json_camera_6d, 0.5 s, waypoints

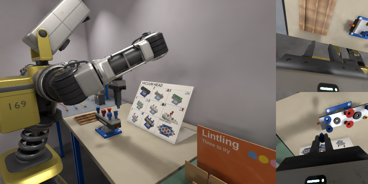R -104 56 817, 5 98 19, -57 -13 81, 17. L -399 31 1044, 5 98 20, 60 13 -79, 44. Base. Camera 405, -5 -98 -20
{"right": {"position": [-0.104, 0.056, 0.817], "rotation": [-0.822, 0.146, -0.551, -0.567, -0.125, 0.814], "gripper": 0.017}, "left": {"position": [-0.399, 0.031, 1.044], "rotation": [0.800, -0.157, 0.580, 0.599, 0.129, -0.791], "gripper": 0.044}, "base": [0.000, 0.000, 0.000]}

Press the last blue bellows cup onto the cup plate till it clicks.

{"right": {"position": [-0.200, 0.045, 0.941], "rotation": [-0.806, 0.156, -0.570, -0.589, -0.135, 0.796], "gripper": 0.000}, "left": {"position": [-0.399, 0.030, 1.044], "rotation": [0.799, -0.157, 0.580, 0.599, 0.127, -0.791], "gripper": 0.044}, "base": [0.000, 0.000, 0.000]}
